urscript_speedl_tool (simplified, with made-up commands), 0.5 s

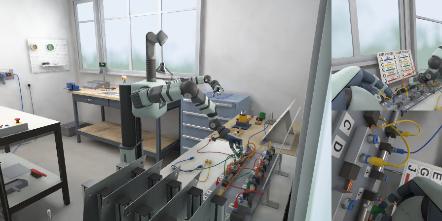R 386 532 1134, 8 69 -72, 99 -1 11, 2, tips 13 30 104, 14 50 105, 6 38 52, -8 36 46. L 372 316 1688, -45 56 -70, -62 36 69, 16, tips 13 -19 104, 13 -60 106, 5 -36 62, -8 -34 55. Base. Camera 632, 0 25 97, 100 1 0

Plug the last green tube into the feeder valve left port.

right: speedl(in_tool([0.005, -0.003, 0.005, -0.02, -0.13, 0.02]), a=5)
right: rq_move(255)
right: set_thumb([0.000, 0.000, 0.000])
right: set_index([-0.001, 0.003, 0.001])
right: set_middle([0.000, 0.000, 0.000])
right: set_ring([0.000, 0.000, 0.002])
left: speedl(in_tool([0.000, 0.000, 0.000, 0.00, 0.00, 0.00]), a=5)
left: rq_move(203)
left: set_thumb([0.000, 0.000, 0.000])
left: set_index([0.000, 0.000, 0.000])
left: set_middle([0.000, 0.000, 0.000])
left: set_ring([0.000, 0.000, 0.000])
set_base([0.000, 0.000, 0.000])
